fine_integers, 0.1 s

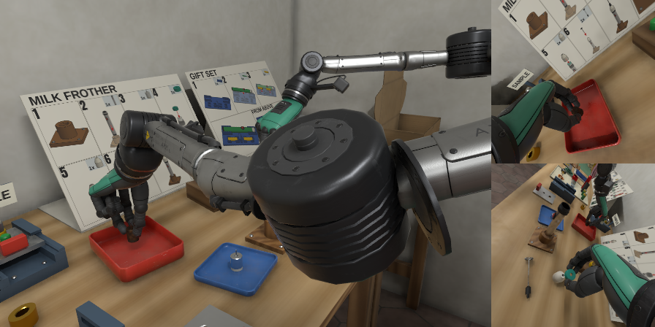R 600 -96 102, 1 0 -100, 26 97 0, 17, tips 15 29 124, 24 62 126, 6 62 125, -10 43 56, -22 41 51. L 711 220 57, 0 0 -100, -100 6 0, 11, tips 15 -33 124, 24 -60 125, 6 -60 125, -10 -43 56, -22 -42 51. Base. Camera 196 570 383, 56 -75 -34, -81 -59 -2
60015,-9599,10246,4113,31092,19,1715,1505,2949,12420,2357,6174,12581,576,6154,12513,-1013,4333,5569,-2177,4148,5123,71057,22005,5685,21560,-22819,-34,1132,1537,-3347,12430,2443,-5954,12537,561,-6004,12469,-1008,-4342,5581,-2191,-4163,5128,0,0,0

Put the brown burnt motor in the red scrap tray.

59996,-9602,10255,4113,31091,20,241,1689,4657,11919,2152,4964,12181,568,5498,12244,-1027,4364,5535,-2113,4068,5191,71076,22006,5556,21572,-22820,-29,0,1761,-5053,11831,2250,-5061,12238,538,-5077,12038,-1020,-4370,5555,-2131,-4098,5149,-2,1,0
